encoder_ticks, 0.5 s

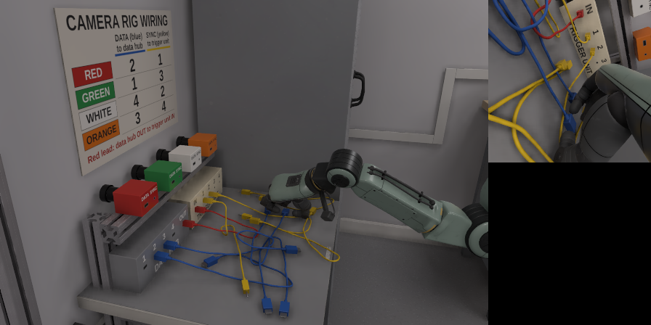R joints -25 10 109 -32 -75 -5, 633 127 4, 26 -47 -85, 95 30 13, 19, tips 20 27 127, 23 78 131, 8 52 90, -13 49 79. Torso joints 544. Camera 197 963 512, 53 -77 -36, -83 -56 0
1759,2156,3291,1688,1192,1988,19,20,27,127,23,78,131,8,52,90,-13,49,79,544

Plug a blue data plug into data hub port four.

1760,2153,3287,1687,1199,1989,21,23,25,129,23,78,131,8,53,89,-13,49,79,543
